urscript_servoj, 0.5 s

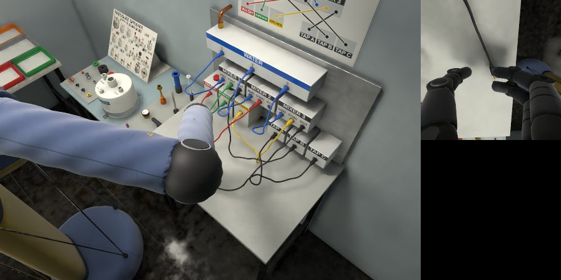R joints 85 58 -123 111 -56 -15 -40, 583 -407 876, -1 0 -100, -100 2 1, 43, tips 0 -53 180, 15 13 156, -15 13 156. Torso joints 922. Base. Camera 254 -969 1961, 35 49 -80, 76 -64 -6
servoj([1.4841, 1.0190, -2.1509, 1.9361, -0.9710, -0.2664, -0.7055])
rq_move(183)
set_thumb([0.000, -0.053, 0.180])
set_index([0.015, 0.013, 0.156])
set_middle([-0.015, 0.013, 0.156])
set_torso([0.922])
set_base([0.000, 0.000, 0.0000])

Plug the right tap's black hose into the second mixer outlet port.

servoj([1.4546, 0.9951, -2.1768, 1.9145, -0.9144, -0.2911, -1.0110])
